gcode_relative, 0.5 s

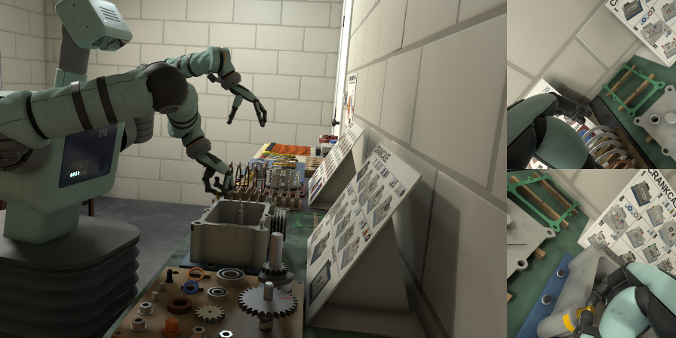R 368 170 961, 0 0 -100, 100 -8 0, 0, tips 15 29 90, 16 46 93, 5 37 53. L 353 425 1131, 0 0 -100, -99 -16 0, 81, tips 13 10 103, 18 -89 104, 3 -90 105. Camera 742 -871 1241, -26 95 -18, 96 28 6

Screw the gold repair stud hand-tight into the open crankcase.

T1 G91 G1 X1.5 Y0.6 Z0.1 A0.0 B0.0 C0.0 S0.0
T1 M100 (thumb) -0.6 -1.2 0.7
T2 G91 G1 X-0.6 Y-0.1 Z0.2
